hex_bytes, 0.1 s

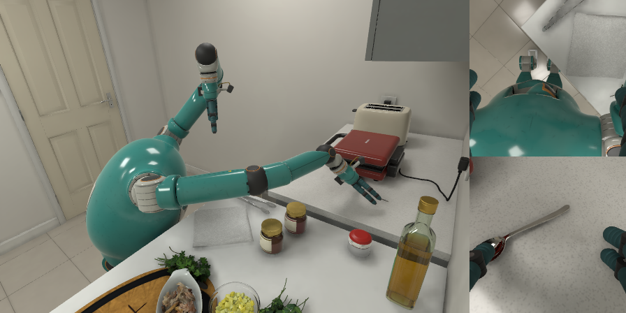R 463 580 849, 71 71 -3, 7 -11 -99, 104, tips 0 -61 146, 12 60 147, -12 60 147. L -98 293 926, 0 100 0, 10 0 -99, 126, tips 0 75 145, 12 -74 147, -12 -74 147. Camera 614, -3 43 90, 100 7 0

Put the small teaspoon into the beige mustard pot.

7F97EB8258008008002CC800800800800800800800800800800800800800800800000800800800800800800800800800
